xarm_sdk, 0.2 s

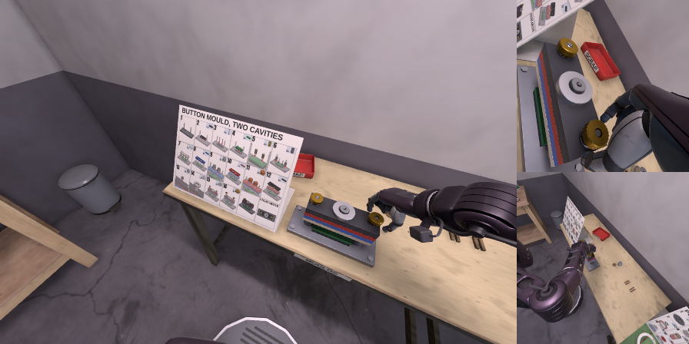R 460 -128 154, 0 0 -100, 76 65 0, 27, tips 12 12 104, 12 67 106, 5 37 60, -8 34 52, -18 34 47. Base. Camera 124 32 560, 63 30 -72, 43 -90 0
arm.set_servo_cartesian([459.7, -127.7, 154.2, 180.0, 0.3, 130.6])
arm.set_gripper_position(287)
arm.move_thumb(12.2, 12.0, 104.4)
arm.move_index(12.0, 67.0, 105.6)
arm.move_middle(5.4, 36.6, 59.8)
arm.move_ring(-8.3, 33.9, 51.6)
arm.move_little(-18.0, 33.6, 46.9)
base.move(0.0, 0.0, 0.0)

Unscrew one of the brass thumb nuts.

arm.set_servo_cartesian([458.9, -127.9, 153.7, 180.0, 0.3, 116.9])
arm.set_gripper_position(290)
arm.move_thumb(12.8, 11.8, 104.4)
arm.move_index(12.0, 67.8, 105.7)
arm.move_middle(5.5, 36.7, 61.2)
arm.move_ring(-8.3, 33.9, 52.8)
arm.move_little(-17.9, 33.8, 48.3)
base.move(-0.2, -0.1, 0.0)
